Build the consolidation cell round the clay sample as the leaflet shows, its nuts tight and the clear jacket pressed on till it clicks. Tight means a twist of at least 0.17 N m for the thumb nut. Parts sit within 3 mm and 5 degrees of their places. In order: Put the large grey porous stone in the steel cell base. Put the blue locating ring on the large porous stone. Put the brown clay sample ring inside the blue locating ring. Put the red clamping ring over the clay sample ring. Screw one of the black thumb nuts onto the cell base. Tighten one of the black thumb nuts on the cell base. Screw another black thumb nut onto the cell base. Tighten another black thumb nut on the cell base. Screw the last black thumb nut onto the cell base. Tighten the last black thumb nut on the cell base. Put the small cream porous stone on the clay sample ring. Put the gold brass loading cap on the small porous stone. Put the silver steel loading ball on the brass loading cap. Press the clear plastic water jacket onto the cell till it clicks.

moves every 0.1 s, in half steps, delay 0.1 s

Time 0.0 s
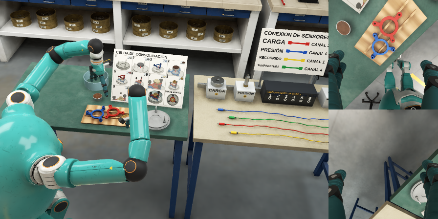C541 R484759504500600500445500583126t500425646i512574647m488574647e486734438 L430759589500600500556500417126t500575645i512426647m488426647e370734619

hold
B500499502
B501496506
B503492512
B505488519
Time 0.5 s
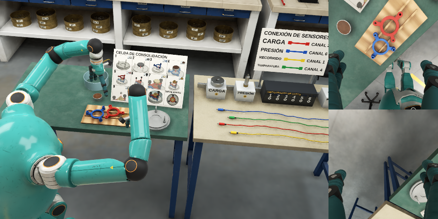C541 R484759505500600500444500583126t500425646i512574647m488574647e486734438 L429759589500600500557500418126t500575645i512426647m488426647e369734619

B507484525
B508481531
B509478536
B510475541
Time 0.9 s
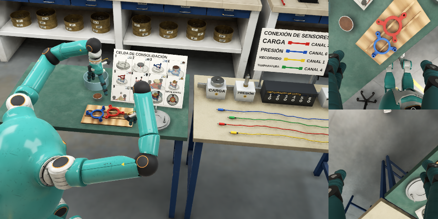C541 R489759511500600500437500578126t500425646i512574647m488574647e495734444 L427759590500600500563500423126t500575645i512426647m488426647e366734615

B512472546
B513469550
B514467553
B514466555
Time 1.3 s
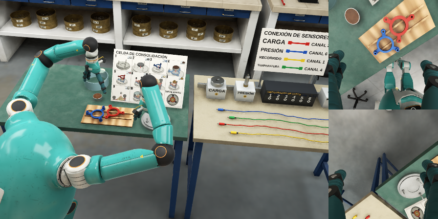C541 R496759522500600500426500568126t500425646i512574647m488574647e511734456 L423759592500600500574500432126t500575645i512426647m488426647e359734608

B515465558
B516464560
B516463561
B516463561
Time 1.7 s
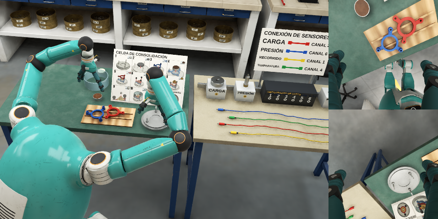C541 R501759537500600500416500554126t500425646i512574647m488574647e528734475 L417759593500600500585500447126t500575645i512426647m488426647e351734598

B516463560
B516463559
B516464558
B515466555
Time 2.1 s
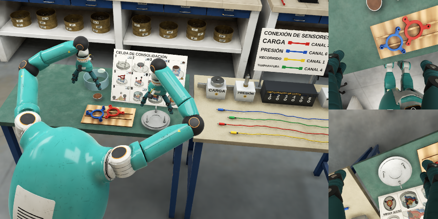C541 R504759554500600500407500537126t500425646i512574647m488574647e542734497 L412759593500600500593500463126t500575645i512426647m488426647e346734586

B513468552
B512471549
B512473545
B511475540
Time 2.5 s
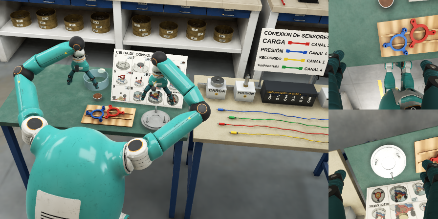C541 R505759568500600500403500522126t500425646i512574647m488574647e551734519 L407759592500600500598500478126t500575645i512426647m488426647e343734574

B509478535
B507482529
B505486523
B504489518
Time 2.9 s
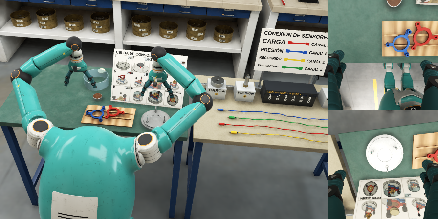C541 R504759577500600500401500512126t500425646i512574647m488574647e555734534 L404759592500600500599500488126t500575645i512426647m488426647e342734567

B503493512
hold
hold
hold
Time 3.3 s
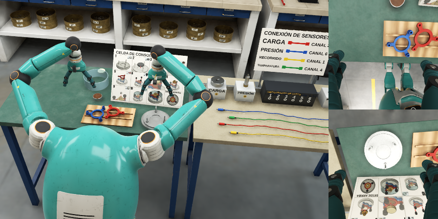C541 R503759580500600500400500510126t500425646i512574647m488574647e556734540 L403759592500600500600500491126t500575645i512426647m488426647e342734564

hold
hold
hold
hold
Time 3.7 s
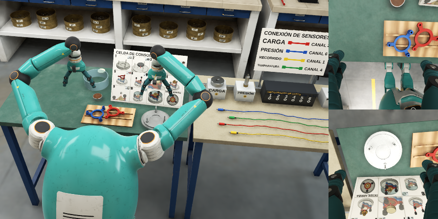C541 R503759580500600500400500510126t500425646i512574647m488574647e556734539 L403759592500600500600500491126t500575645i512426647m488426647e342734564

R485494503512500499500e499486496
R470490509523500499500e497474492
R465488509528500498500e496470491
R465490509527500496500e494472492
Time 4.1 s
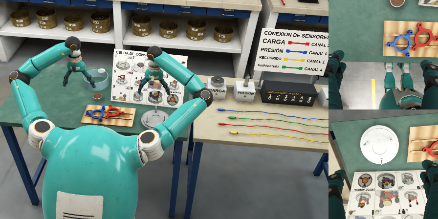C541 R499758581501599511400500510126t500425646i512574647m488574647e555731539 L403759592500600500600500491126t500575645i512426647m488426647e342734564

R466488511528500498500
R466490511528500498500
R465490509528498498500
R464490508525498497500
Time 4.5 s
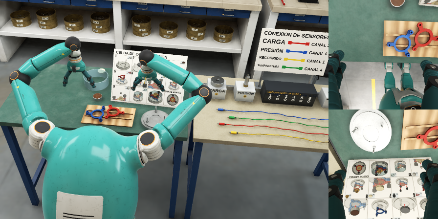C541 R491755584503595531400500510126t500425646i512574647m488574647e554727538 L403759592500600500600500491126t500575645i512426647m488426647e342734564

R479494505516500499500
hold
R500500500
R500500500
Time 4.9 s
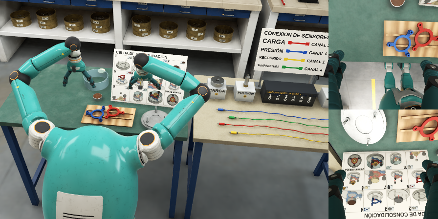C541 R488754585504591541400500509126t500425646i512574647m488574647e552726540 L403759592500600500600500491126t500575645i512426647m488426647e342734564

R500498500 L500498500
R499488498e499496503 L499488498e501488497
R501472497502500499500e496490505 L501472497502500499500e500472493
R501456497e493480505 L501454497e502458489
R499446496502500499500e491476504 L499446498503500501500e506454491
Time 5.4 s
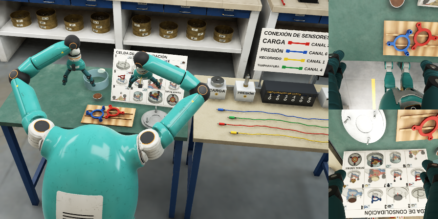C541 R488750585504591541400500509126t500425646i512574647m488574647e551725540 L403755591500600501600500491126t500575645i512426647m488426647e342731563

R499444496503500501500e490468500 L499444498e508452490
R499450498e493464493 L501450497e505454487
R500456500e494462487 L501456497e504454485
R499458498e494460485 L501458497500500500500e506456484
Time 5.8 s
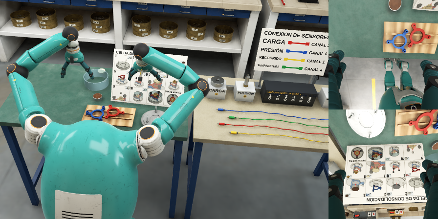C541 R488738584504590543400500509126t500425646i512574647m488574647e549718540 L403743591500600502600500491126t500575645i512426647m488426647e343721561

R499458498502500499500e493462483 L500458500e506456481
R500464500e492466481 L500464500e508460480
R501468502500500500500e492470478 L501468502e510460476
R501480504498500501500e490478478 L501480504498500501500e512466475
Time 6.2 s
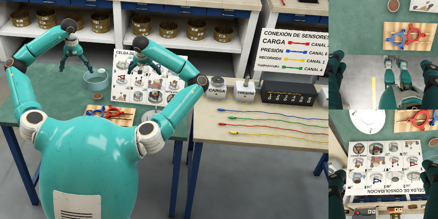C541 R487729584504590543400501509126t500425646i512574647m488574647e548710536 L403734590500600502600500491126t500575645i512426647m488426647e345711557

R501500509496500501500e489492484 L500500507496500501500e512482479
R501512509496500501500 L500514507
R501512504
L499502503
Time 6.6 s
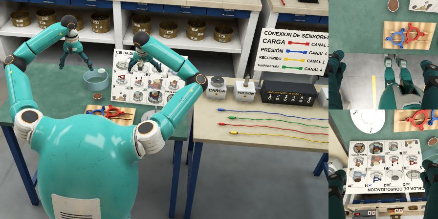C541 R488727585504591541400500509126t500425646i512574647m488574647e546707532 L403732591500600500600500491126t500575645i512426647m488426647e348706553

hold
R501492497500500500500
R499496498 B500500498
B503500492
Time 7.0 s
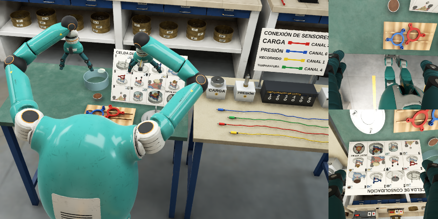C541 R488728585504591540400500509126t500425646i512574647m488574647e546707533 L403733592500600500600500491126t500575645i512426647m488426647e347707553

B506500484
B509500474
B512500465
B516500457
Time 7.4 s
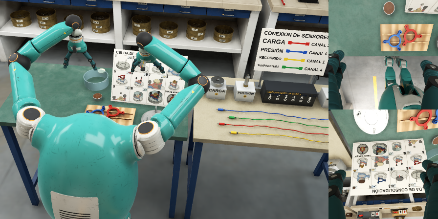C541 R493728585506592540401500514126t500425646i512574647m488574647e549707530 L409733595500600500599500486126t500575645i512426647m488426647e352707560

B518500450
L501500502 B521500443
B523499436
B525499431
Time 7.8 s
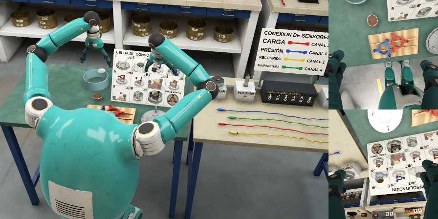C541 R510728583512591539404500528126t500425646i512574647m488574647e557707521 L429733606500600500596500472126t500575645i512426647m488426647e367707579

B526499426
B527499423
B528499421
B529499420
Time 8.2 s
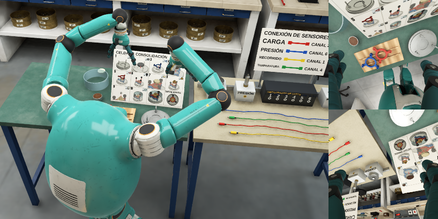C541 R536728576520591535413500549126t500425646i512574647m488574647e568707504 L461733616500600500587500451126t500575645i512426647m488426647e395707603

B529498419
B528498420
B528499422
B527499425
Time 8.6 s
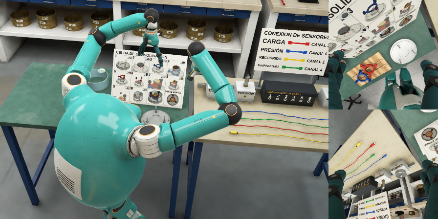C541 R561728561528591529427500569126t500425646i512574647m488574647e575707484 L499733618500600500573500431126t500575645i512426647m488426647e431707622

B525499428
B523499433
B522499439
B519500446
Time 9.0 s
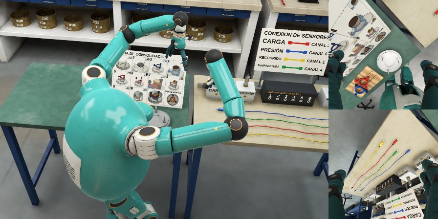C541 R580728543533592522444500583126t500425646i512574647m488574647e576707465 L532733613500600500556500417126t500575645i512426647m488426647e467707631

B516500454
B514500462
B511500470
B508500478
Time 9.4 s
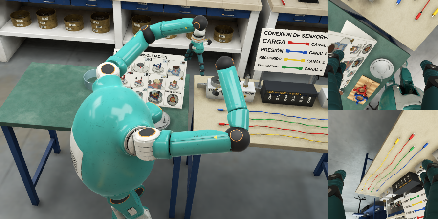C541 R590728529536592517457500590126t500425646i512574647m488574647e575707452 L552733605500600500543500410126t500575645i512426647m488426647e491707633

B504500488
hold
hold
hold
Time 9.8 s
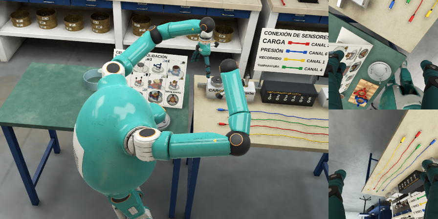C541 R593728524537592516461500592126t500425646i512574647m488574647e575707448 L559733602500600500539500408126t500575645i512426647m488426647e498707632

hold
hold
R496510483499500503500e495494479 L485500527t500493500i500507500m500507500e471486515
R490518468498500504500e489488459 L468498556t500488500i500512500m500512500e444474529
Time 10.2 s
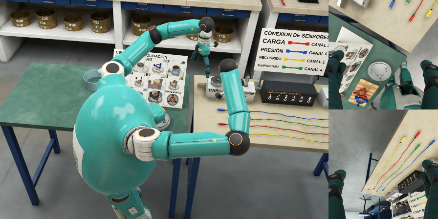C541 R593728525537592516461500592126t500425646i512574647m488574647e575707449 L558733602500600500539500408126t500575645i512426647m488426647e498707632

R488520462496500505500e484484453 L462498568t500488500i500512500m500512500e436472530
R488522462497500507500e484488455 L465502565t500490500i500511500m500511500e437474524
R491524462497500507500 L467502564t500493500i500511500m500511500e440472519
R491524462497500507500 L468502563t500495500i500511500m500511500e443474515
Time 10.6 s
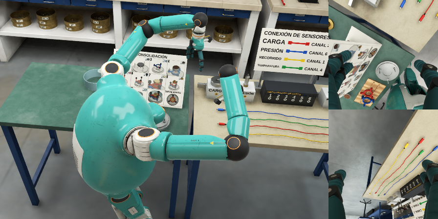C541 R591732517534593514461500592126t500425646i512574647m488574647e572705439 L551733615500600500539500408106t500562646i512439647m488439647e485701638

R489522464497500507500 L467500564t500495500i500504500m500504500e449482514
R488520462497500507500 L465496565t500494500i500504500m500504500
R491524462497500507500 L466500567t500493500i500503500m500503500
R492522464497500507500 L468502566t500496501i500507500m500507500
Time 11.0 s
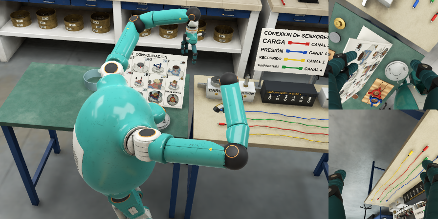C541 R588737509529595512461500592126t500425646i512574647m488574647e569707431 L544733629500600500539500408091t500556646i512448647m488448647e474698642

R491522462497500507500 L467502564t500501500i500502500m500502500
R491522462497500507500 L467502564t500498500
R489522464497500507500 L465504565t500488499i500509500m500509500
R489522464497500507500 L465504565501502502500t500498499i500499500m500499500
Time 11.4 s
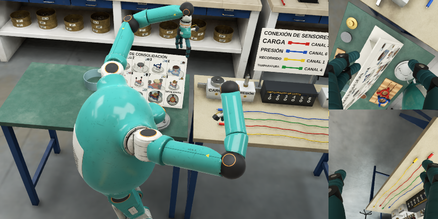C541 R586742501525596511461500592126t500425646i512574647m488574647e566709423 L536733644500600500539500408084t500553646i512452647m488452647e466699644

R488522462496500505500 L465500565t500493500i500505500m500505500
R490522461496500505500 L464498564t500505500i500495500m500495500
R491522462497500507500 L464498564e474496501
R491524462497500507500 L465502565
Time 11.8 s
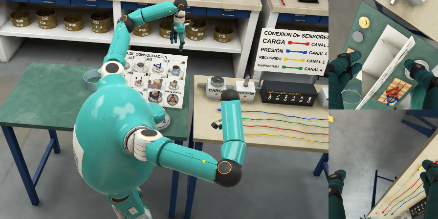C541 R584747492521597508460501592126t500425646i512574647m488574647e562710416 L529734658500600500538500408074t500546646i512455647m488455647e460701646

R491524462497500507500 L465500565
R492524464497500507500 L465502565
R492524464499500506500 L467500564
R491524462497500507500 L468506559
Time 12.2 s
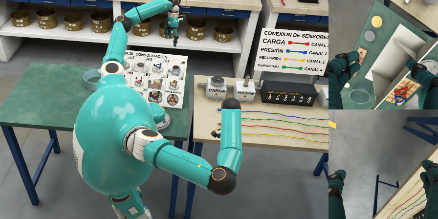C541 R582752484516599507460500592126t500425646i512574647m488574647e556710409 L521734672500600500538500408081t500550646i512451647m488451647e456701646

R490522461497500507500 L476528543
R490522461496500505500 L487550526
R489522464496500505500 L493560517
R489522464497500507500 L495560518
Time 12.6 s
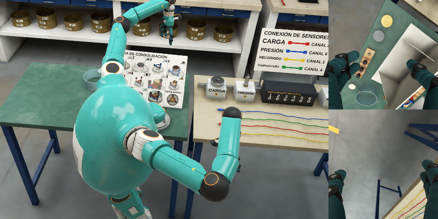C541 R579758476512599505460500592126t500425646i512574647m488574647e550709402 L516740682499600500538500408082t500550646i512451647m488451647e454703647

R491524462497500507500 L495560518
R491524462497500507500 L493560517
R489524464 L494562512
R490524461496500505500 L496566505
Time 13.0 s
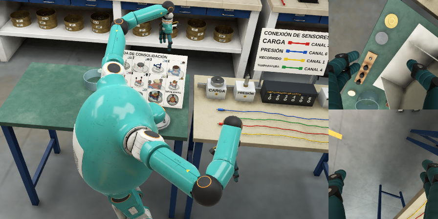C541 R577763467507600503460500592126t500425646i512574647m488574647e543708398 L514753686499600500538500408082t500550646i512451647m488451647e451707648

R490524461497500507500 L500568500
R492524460497502507500 L501568502
R492524460497500507500 L501568502
R491522465497500507500 L501564502
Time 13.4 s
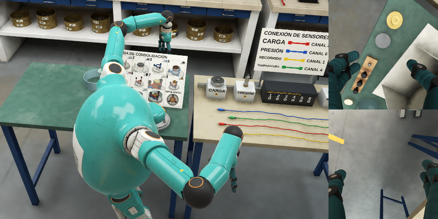C541 R575768459503600501461500592126t500425646i512574647m488574647e536705394 L514768687499600500538500408082t500550646i512451647m488451647e450711649

R494514477 L500538500
L500512500
hold
hold
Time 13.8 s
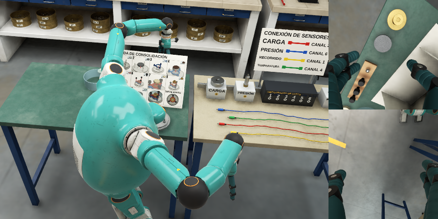C541 R574771454500600500461500592126t500425646i512574647m488574647e532703392 L514776687500600500538500408082t500550646i512451647m488451647e450713650

L500520500
L499540503
L501546504
L502546506502500499500
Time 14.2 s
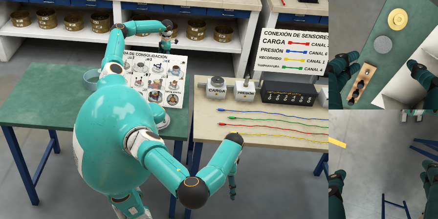C541 R574771454500600500461500592126t500425646i512574647m488574647e532703392 L514781687499600500538500408082t500550646i512451647m488451647e450715650

L502546503
L501548502503500501500
L501548504
L502544503
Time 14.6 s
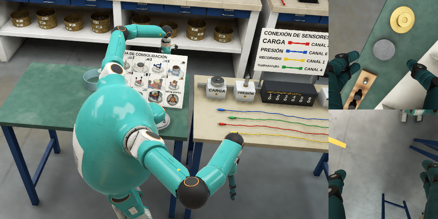C541 R574771454500600500461500592126t500425646i512574647m488574647e532703392 L514791688500600501538502408082t500550646i512451647m488451647e451718650

L501528502
hold
hold
hold
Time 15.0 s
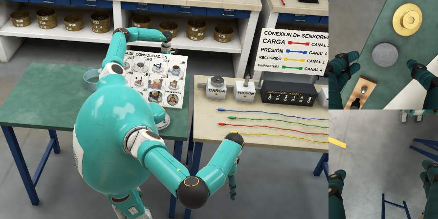C541 R574771454500600500461500592126t500425646i512574647m488574647e532703392 L515797689499600502538502408082t500550646i512451647m488451647e452721651

Le503490501
hold
Le508482497
Le509474496
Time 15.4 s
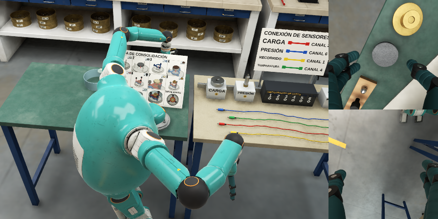C541 R574771454499600500461500592126t500425646i512574647m488574647e533703393 L514798689499600502538502408082t500550646i512451647m488451647e453720651

Le511476495
Le512484496
Le509478496
Le512482496
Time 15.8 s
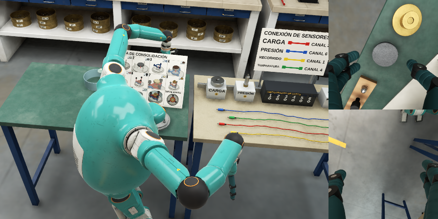C541 R574771454500600500461500592126t500425646i512574647m488574647e532703392 L515797689500600502538502408082t500550646i512451647m488451647e455714650

Le512482496
Le511478495
hold
hold
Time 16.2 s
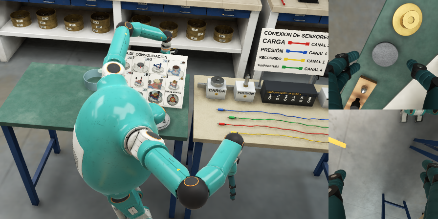C541 R574771454500600500461500592126t500425646i512574647m488574647e532703393 L514797689500600502538502408082t500550646i512451647m488451647e458710649

hold
hold
L499510498
L498522497
L497526495
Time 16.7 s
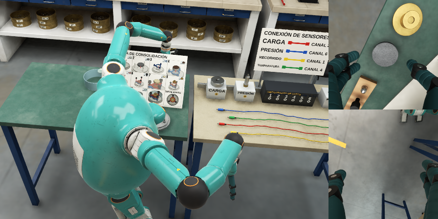C541 R574771454500600500461500592126t500425646i512574647m488574647e532703393 L514798688500600502538502408082t500550646i512451647m488451647e458710649

L497526495
L499526496
L499524496
L499514498
